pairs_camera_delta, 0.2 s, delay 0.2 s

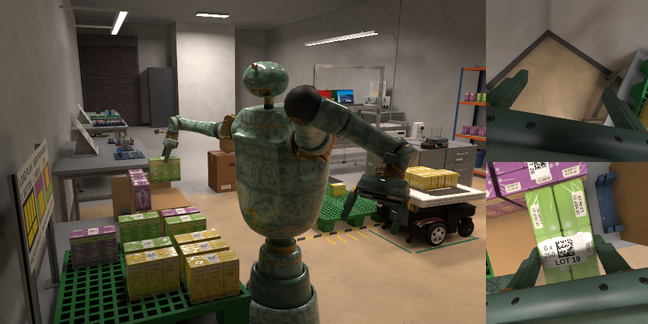R -434 -16 1989, -33 94 7, -38 -20 90, 75. L 295 140 850, -51 76 -40, -73 -15 66, 110. Base. Camera 838, 0 -98 -22

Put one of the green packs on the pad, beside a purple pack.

R: position x=-17 y=+25 z=+28 rotation rx=+0.4 ry=+0.1 rz=+0.1 grip=-12 | L: position x=+1 y=+1 z=-1 rotation rx=+0.1 ry=-0.1 rz=+0.0 | base forward=+0 left=+0 turn_left=+0.0
